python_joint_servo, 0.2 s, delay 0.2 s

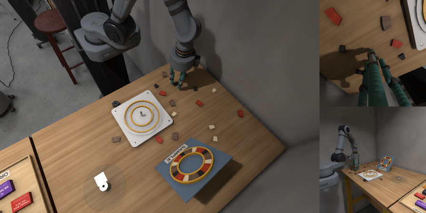R joints -20 -9 18 127 -10 41 5, 456 195 33, 0 0 -100, 24 -97 0, 37. Torso joints 720. Base. Camera 785 -159 681, -37 28 -89, 57 82 2
arm.servo_j([-0.357, -0.153, 0.317, 2.214, -0.177, 0.708, 0.083])
arm.gripper.move(0.037)
torso.move(0.720)
base.move(0.000, 0.000, 0.000)

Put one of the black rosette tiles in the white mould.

arm.servo_j([-0.365, -0.145, 0.362, 2.224, -0.171, 0.649, 0.124])
